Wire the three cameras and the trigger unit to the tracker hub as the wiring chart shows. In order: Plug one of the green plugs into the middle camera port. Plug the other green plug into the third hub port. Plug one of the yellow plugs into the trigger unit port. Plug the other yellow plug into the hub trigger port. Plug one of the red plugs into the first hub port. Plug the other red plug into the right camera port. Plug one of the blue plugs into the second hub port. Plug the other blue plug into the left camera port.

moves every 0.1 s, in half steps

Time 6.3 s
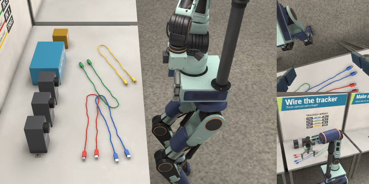C541 R541721514500600501505501400138e570627593

R500542500e500542500
R500544500e500542500
R500540500e500542500
R500540500e500540500
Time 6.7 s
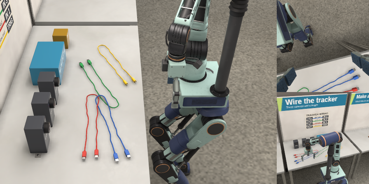C541 R541731514500600501505501400138e570636593

R500540500e500540500
R500540500e500540500
R500538500e500542500
R500538500e500542500
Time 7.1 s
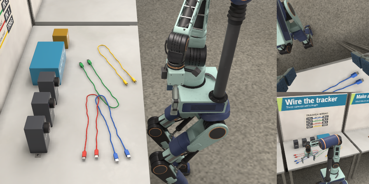C541 R541740514500600501505501400138e570645593

R500542500e500542500
R500544500e500542500
R500542500e500542500
R500542500e500542500
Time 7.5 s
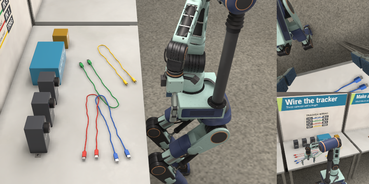C541 R541749514500600501505501400138e570654593

R500542500e500542500
R500540500e500540500
R500538500e500540502
R500530500e499540504
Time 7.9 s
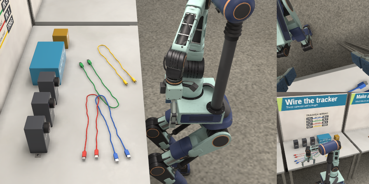C541 R541758514500600501505501400138e570663593

R500520500e499532504
R500510500e500518502
hold
hold
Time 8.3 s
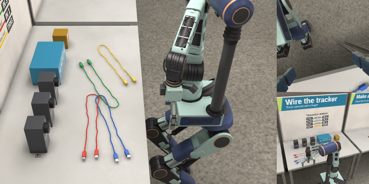C541 R541760514500600501505501400138e570667594

R498502502500500500460
R487502514500500500460
R470502529500502500460
R450502550499510504460
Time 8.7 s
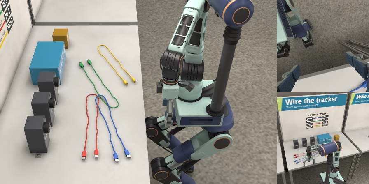C541 R537760519500600500503500400111e570667596

R436502564501518508460
R430502573502522513460
R428504575502522513460
R426502574502524513462
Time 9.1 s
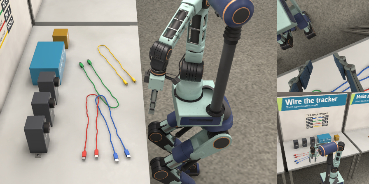C541 R521761535492600501487500401053e572668605

R426502574504524513500
R426502574504524513500
R424502576504524513500e505502517
R426502576504524513500
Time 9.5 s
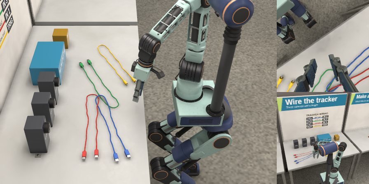C541 R505761551484599505469500405037e574669610

R428502575506524513500
R426502574506524513500
R424502576508524512500
R424502576508524512500
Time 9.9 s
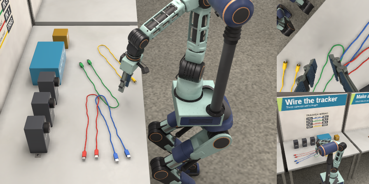C541 R490761568478597513453501412037e574668608

R426502574508524512500
R426500574508524514500
R426502574508524512500
R424502574508524512500
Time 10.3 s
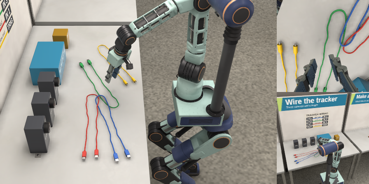C541 R474762584474594522437501422037e570667600

R424502574508524512500
R428502575510524510500
R426504576510524510500
R424506574510522510500e441514433
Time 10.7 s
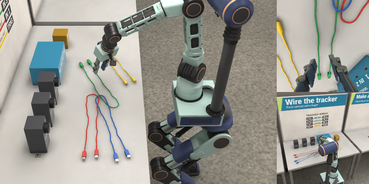C541 R458763601473591533424501435037e560668587

R424506576510524510500e431520429
R426506572510524510500e426528436
R428508573511522508500
R438510564511520508500
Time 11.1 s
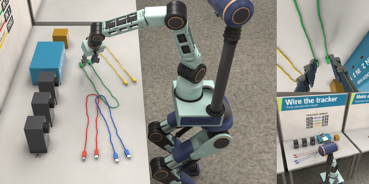C541 R443764617476587544414501450037e544674574

R446512553509516508500
R461512538507512505500
R473512524
R485508514502502502500
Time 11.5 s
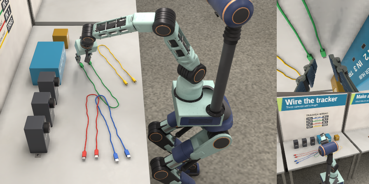C541 R436767625478584549410501457037e532680570

R492506509
R495506505
R497506504
hold
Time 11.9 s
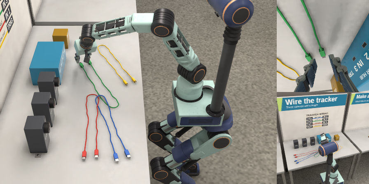C541 R435768626477584549410501457037e531681570

hold
hold
R495514505
R492528511
R492536511
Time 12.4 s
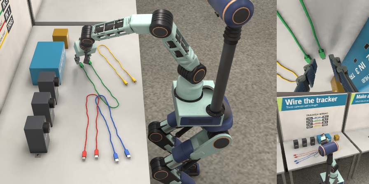C541 R434771628477584549410501457037e529682570

R495534505
R498526502
R500516502
R502510502
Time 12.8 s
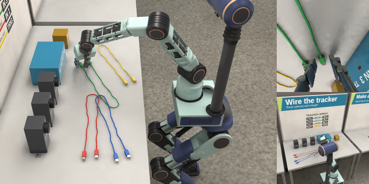C541 R433776628477584549410501457037e526684569

R500508500
hold
hold
hold
R500500500500500500464
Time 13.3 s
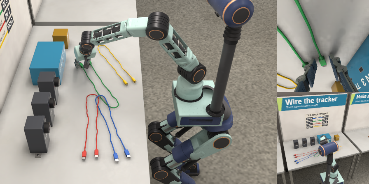C541 R433778628477584549410501457037e526684569

hold
hold
hold
hold
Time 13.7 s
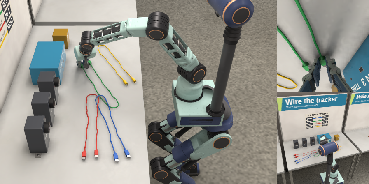C541 R433778628477584549410501457015e526684569

hold
hold
hold
R504480499
R507458495500498500500
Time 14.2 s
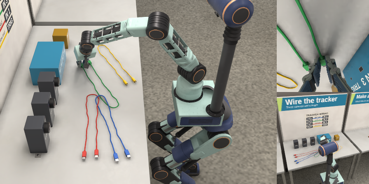C541 R433776628477584549410501457015e527683569

R512434488500490500500
R514418476500482500500
R517414462500478500500
R515416450500476500500
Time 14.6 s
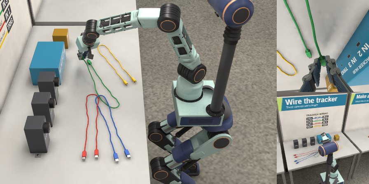C541 R436760623471584546416500446015e539676574

R514424435500474498500
R511432425500474498500
R509442416500474500500
R508452412500474500500
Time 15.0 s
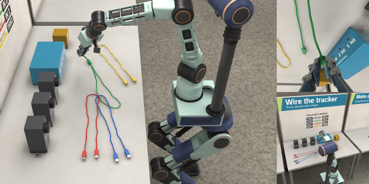C541 R439744607462584539428500430015e552671580

R506462408500474500500
R507470402500474500500
R507480402500476500500
R508488398500474500500
